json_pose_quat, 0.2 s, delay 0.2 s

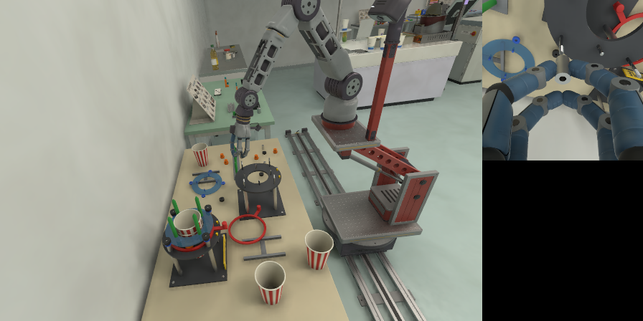R 760 199 254, 25 10 -96, -36 93 0, 9, tips 18 -12 146, 18 13 146, -18 5 144, -18 -6 144. Base. Camera 739 1103 830, 1 -83 -56, -99 6 -11
{"arm": {"position": [0.760, 0.199, 0.254], "rotation": [0.131, -0.179, 0.975, 0.026], "gripper": 0.009, "thumb": [0.018, -0.012, 0.146], "index": [0.018, 0.013, 0.146], "middle": [-0.018, 0.005, 0.144], "ring": [-0.018, -0.006, 0.144]}, "base": [0.000, 0.000, 0.000]}

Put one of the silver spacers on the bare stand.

{"arm": {"position": [0.763, 0.200, 0.248], "rotation": [0.133, -0.175, 0.975, 0.025], "gripper": 0.000, "thumb": [0.018, 0.003, 0.139], "index": [0.018, -0.009, 0.137], "middle": [-0.018, -0.009, 0.137], "ring": [-0.018, 0.007, 0.137]}}
